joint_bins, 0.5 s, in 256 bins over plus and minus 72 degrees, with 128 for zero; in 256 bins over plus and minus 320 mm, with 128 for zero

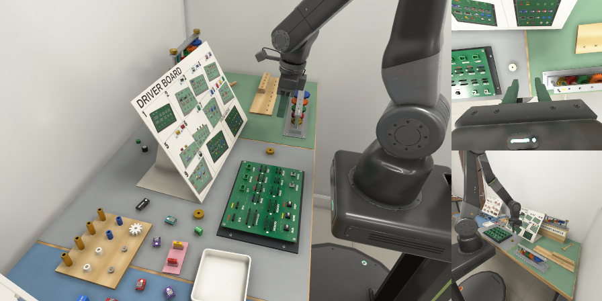R joints 21 21 118 2 37 -23, 337 -172 931, 8 -1 -100, 0 -100 1, 34. Torso joints 460. Camera 305 602 1372, 20 -76 -62, -97 -26 1

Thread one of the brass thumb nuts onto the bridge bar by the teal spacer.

111 141 131 125 119 111 80 128
